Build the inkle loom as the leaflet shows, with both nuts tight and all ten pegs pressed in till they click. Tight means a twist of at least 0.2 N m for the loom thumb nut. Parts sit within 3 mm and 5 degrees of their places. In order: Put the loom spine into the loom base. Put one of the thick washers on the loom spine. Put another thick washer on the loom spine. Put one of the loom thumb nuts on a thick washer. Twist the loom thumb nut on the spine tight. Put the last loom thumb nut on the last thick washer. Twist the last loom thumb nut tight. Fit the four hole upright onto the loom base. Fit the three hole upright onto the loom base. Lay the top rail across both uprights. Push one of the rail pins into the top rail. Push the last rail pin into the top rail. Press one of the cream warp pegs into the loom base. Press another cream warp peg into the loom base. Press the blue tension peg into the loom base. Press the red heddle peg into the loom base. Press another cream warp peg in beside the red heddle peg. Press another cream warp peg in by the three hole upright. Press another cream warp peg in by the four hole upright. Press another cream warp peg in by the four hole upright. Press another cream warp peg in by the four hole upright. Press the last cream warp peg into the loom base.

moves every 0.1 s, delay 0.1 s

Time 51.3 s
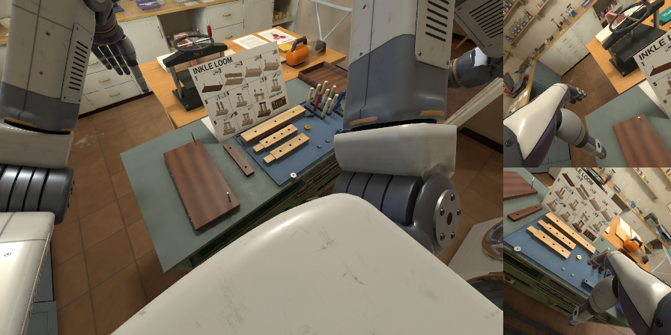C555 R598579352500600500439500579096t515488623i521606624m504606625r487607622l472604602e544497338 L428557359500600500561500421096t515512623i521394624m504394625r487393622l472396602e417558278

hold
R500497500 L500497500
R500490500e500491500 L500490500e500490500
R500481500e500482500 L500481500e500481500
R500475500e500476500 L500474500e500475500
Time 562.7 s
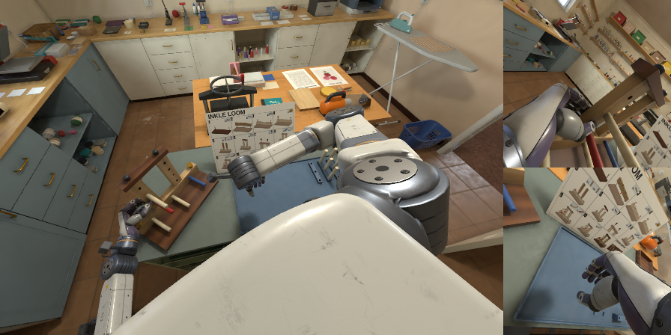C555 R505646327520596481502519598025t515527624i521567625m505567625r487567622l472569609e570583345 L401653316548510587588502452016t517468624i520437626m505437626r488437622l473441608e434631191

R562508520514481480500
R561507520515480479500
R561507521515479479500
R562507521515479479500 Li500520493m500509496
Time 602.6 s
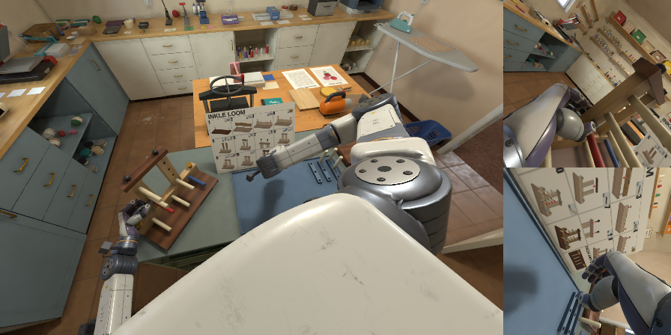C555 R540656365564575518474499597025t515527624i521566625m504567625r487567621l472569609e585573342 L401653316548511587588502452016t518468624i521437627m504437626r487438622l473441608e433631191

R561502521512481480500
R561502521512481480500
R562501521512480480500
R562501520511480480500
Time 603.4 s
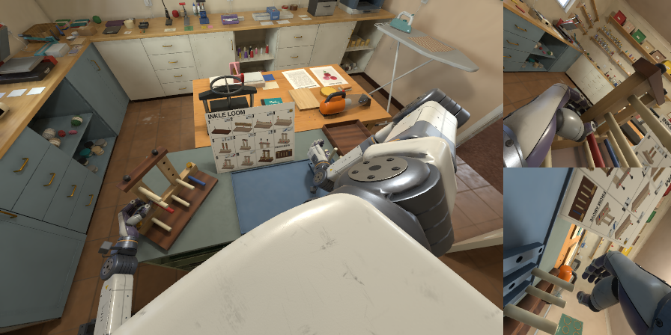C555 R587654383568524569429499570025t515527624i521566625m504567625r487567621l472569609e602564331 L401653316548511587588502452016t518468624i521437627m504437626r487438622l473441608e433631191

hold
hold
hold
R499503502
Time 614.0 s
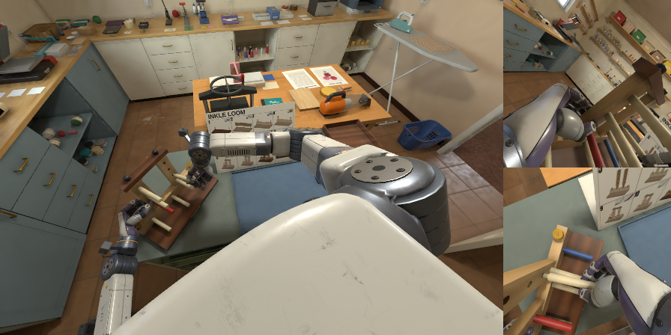C555 R440650337438567460541571557007t515535624i521558625m504555625r487552622l473553609e542598341 L401653316548511587588502452016t518468624i521437627m504437626r487438622l473441608e433631191

hold
R498502501
hold
hold
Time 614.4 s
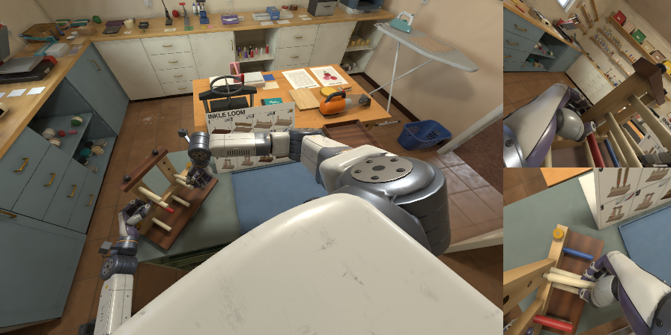C555 R440651337438567460541571557007t515535624i521558625m504555625r487552622l473553609e542599341 L401653316548511587588502452016t518468624i521437627m504437626r487438622l473441608e433631191

R499501501
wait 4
R498501501
R497501502
R496500502
hold
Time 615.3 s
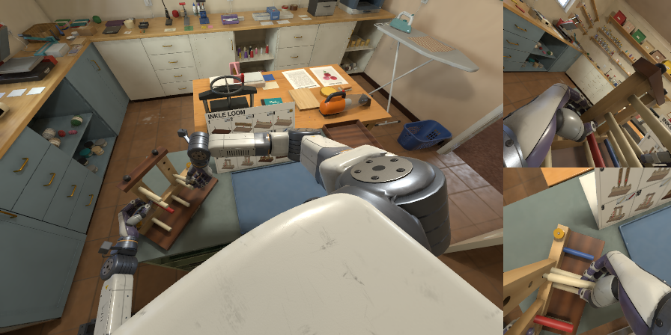C555 R439651337438567460541571557007t515535624i521558625m504555625r487552622l473553609e541599341 L401653316548511587588502452016t518468624i521437627m504437626r487438622l473441608e433631191

R497501501
hold
R497501501
hold
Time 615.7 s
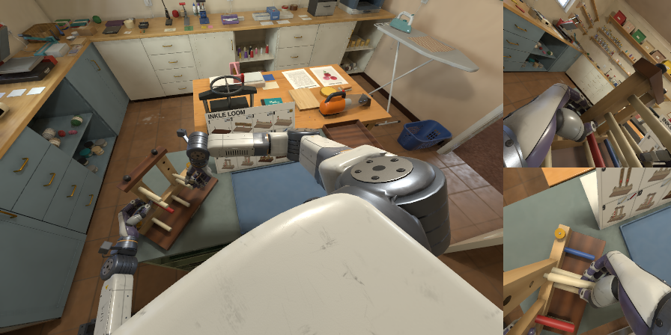C555 R438651337438567460541571557007t515535624i521558625m504555625r487552622l473553609e540599341 L401653316548511587588502452016t518468624i521437627m504437626r487438622l473441608e433631191

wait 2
R497502501501502501500
R496503500501503502500
R495503500i500489496
R494501502t504512497m500499499
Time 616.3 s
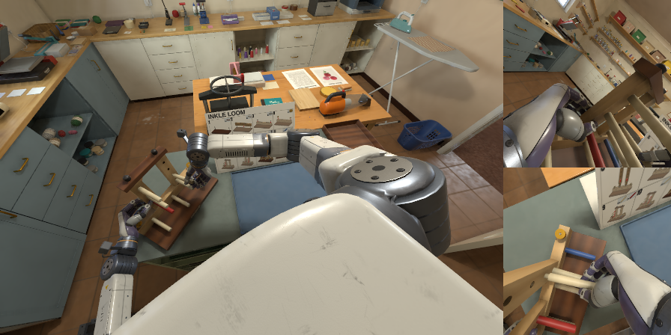C555 R438651337436567462541571557007t515535624i521558625m504555625r487552622l473553609e540599341 L401653316548511587588502452016t518468624i521437627m504437626r487438622l473441608e433631191

Rt504514496i499488496m500498499
Ri499487495
Rt504515496m500497499r500499500l500499500
R497501502t505514496
hold
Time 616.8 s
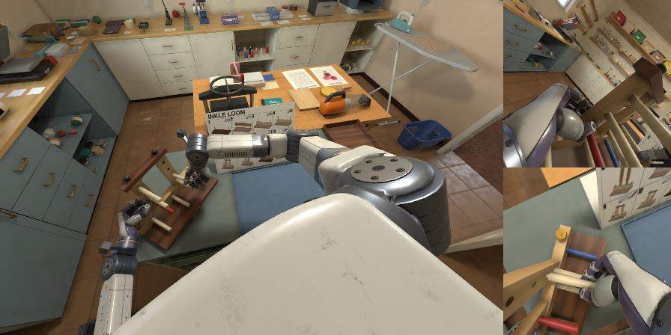C555 R437651337436567462541572556006t514535624i521558626m504555625r487551622l473552609e539600341 L401653316548511587588502452016t518468624i521437627m504437626r487438622l473441608e433631191

R496500502499501499500t505512496i499489496m501499499
R495498501498501497500t505510497
R495497501498501496500t504510497i499490497
R495498502
R497500503i499492497m500498499r500499500
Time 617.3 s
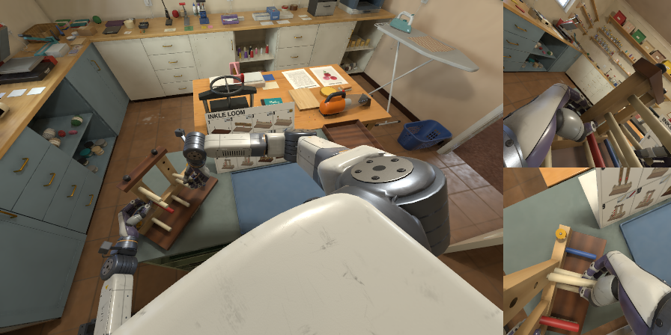C555 R436650337438568462544571555001t516538623i521554625m504554624r487551622l473552609e537599341 L401653316548511587588502452016t518468624i521437627m504437626r487438622l473441608e433631191

hold
hold
hold
R496499504500499499500
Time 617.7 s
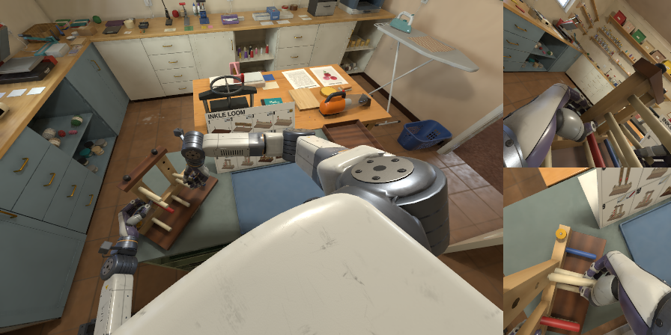C555 R436650337438569462545571554000t516539623i520553624m504552624r487550622l473552609e537599341 L401653316548511587588502452016t518468624i521437627m504437626r487438622l473441608e433631191

R496499505499498498500
R495499505
R495499505
Rt502505499
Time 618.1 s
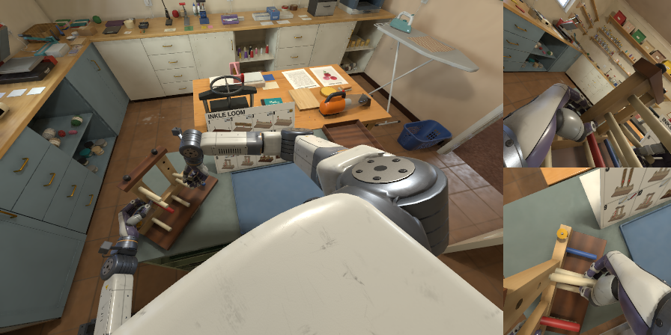C555 R435650338440569460545571555000t516540623i520553624m504552624r487550622l473552609e535598341 L401653316548511587588502452016t518468624i521437627m504437626r487438622l473441608e433631191

R497499504
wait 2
R500501504t501502499i500497499
R502502504t500500499i500499500
Rt500498500i500502500m500502500r500502500l500502500
